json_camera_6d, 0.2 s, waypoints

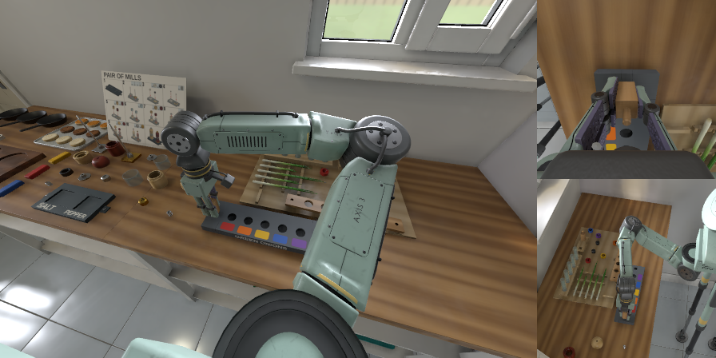R -165 82 542, 1 70 71, 24 -69 68, 23. Base. Camera 500, 0 -71 -71
{"arm": {"position": [-0.165, 0.082, 0.542], "rotation": [-0.971, -0.163, 0.174, 0.238, -0.692, 0.682], "gripper": 0.023}, "base": [0.000, 0.000, 0.000]}

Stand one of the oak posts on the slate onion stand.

{"arm": {"position": [-0.165, 0.087, 0.547], "rotation": [-0.971, -0.163, 0.173, 0.238, -0.690, 0.683], "gripper": 0.000}, "base": [0.000, 0.000, 0.000]}
